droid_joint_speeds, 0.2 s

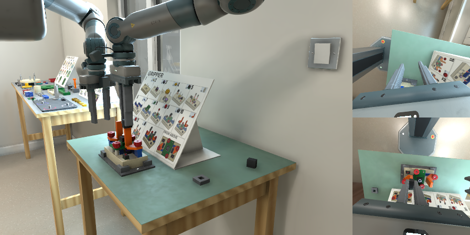R joints 80 18 -117 136 -119 77 -53, 328 -57 147, 0 0 -100, 6 100 0, 16. L joints 78 39 -126 138 -131 70 -140, 331 191 100, 0 0 -100, 94 34 0, 50. Torso joints 918. Base. Camera -1 -801 367, 55 80 -25, 83 -56 0

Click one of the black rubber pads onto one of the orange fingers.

[-0.04, -0.01, -0.02, -0.05, -0.04, -0.02, -0.02, 0.94, 0.01, 0.00, 0.00, -0.01, 0.01, -0.01, -0.01, 0.61, -0.001, 0.000, 0.000, 0.00]
